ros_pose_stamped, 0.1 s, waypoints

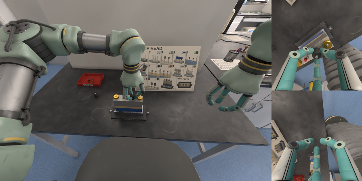R 345 -290 1039, 0 0 -100, -77 64 0, 21, tips 0 -18 147, 16 10 146, -16 9 147. L 426 36 973, -1 0 -100, -12 -99 0, 17, tips 0 17 146, 15 -9 146, -14 -6 146. Base. Head 3 45. Camera 106 2 1332, 70 4 -71, 5 -100 0
right_pose: {position: {x: 0.3455, y: -0.2901, z: 1.0392}, orientation: {x: 0.422, y: -0.907, z: 0.001, w: 0.000}}
right_gripper: {position: 0.0207}
right_thumb: {thumb_x: 0.0000, thumb_y: -0.0182, thumb_z: 0.1469}
right_index: {index_x: 0.0161, index_y: 0.0096, index_z: 0.1464}
right_middle: {middle_x: -0.0159, middle_y: 0.0087, middle_z: 0.1465}
left_pose: {position: {x: 0.4259, y: 0.0361, z: 0.9728}, orientation: {x: -0.998, y: 0.060, z: 0.004, w: 0.001}}
left_gripper: {position: 0.0172}
left_thumb: {thumb_x: 0.0000, thumb_y: 0.0170, thumb_z: 0.1460}
left_index: {index_x: 0.0147, index_y: -0.0087, index_z: 0.1463}
left_middle: {middle_x: -0.0144, middle_y: -0.0063, middle_z: 0.1461}
base: {forward: 0.0000, left: 0.0000, turn_left: 0.000}
head: {pan: 0.053, tilt: 0.785}

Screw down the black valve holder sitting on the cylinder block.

right_pose: {position: {x: 0.3457, y: -0.2897, z: 1.0391}, orientation: {x: 0.422, y: -0.907, z: 0.002, w: 0.001}}
right_gripper: {position: 0.0201}
right_thumb: {thumb_x: 0.0000, thumb_y: -0.0176, thumb_z: 0.1460}
right_index: {index_x: 0.0163, index_y: 0.0096, index_z: 0.1464}
right_middle: {middle_x: -0.0159, middle_y: 0.0083, middle_z: 0.1461}
left_pose: {position: {x: 0.4279, y: 0.0379, z: 0.9749}, orientation: {x: -0.870, y: 0.494, z: 0.002, w: 0.003}}
left_gripper: {position: 0.0033}
left_thumb: {thumb_x: 0.0000, thumb_y: 0.0065, thumb_z: 0.1417}
left_index: {index_x: 0.0017, index_y: 0.0023, index_z: 0.1383}
left_middle: {middle_x: 0.0036, middle_y: -0.0043, middle_z: 0.1382}
base: {forward: -0.0001, left: 0.0000, turn_left: 0.000}
head: {pan: 0.056, tilt: 0.786}
